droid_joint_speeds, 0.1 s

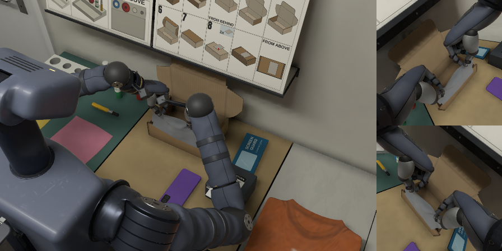R joints 38 19 -37 108 33 -87 29, 538 -47 156, -6 14 -99, 93 36 -1, 0, tips 16 42 123, 16 56 124, 6 45 63, -10 43 56, -22 42 51. L joints 50 33 -55 109 43 -75 43, 537 58 155, -6 -15 -99, -93 36 0, 0, tips 15 -40 123, 17 -54 125, 6 -45 63, -10 -43 56, -22 -42 51. Torso joints 728. Base. Camera -189 -482 1135, 56 34 -76, 50 -87 -2

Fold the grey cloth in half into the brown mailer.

[0.03, -0.03, -0.01, -0.18, 0.00, 0.13, -0.08, 1.00, 0.000, 0.000, 0.000, 0.000, 0.000, 0.000, 0.000, 0.000, 0.000, 0.000, 0.000, 0.000, 0.000, 0.000, 0.000, 0.01, -0.06, 0.00, -0.21, 0.01, 0.10, -0.12, 1.00, 0.000, 0.000, 0.000, 0.000, 0.000, 0.000, 0.000, 0.000, 0.000, 0.000, 0.000, 0.000, 0.000, 0.000, 0.000, 0.000, 0.000, 0.000, 0.00]
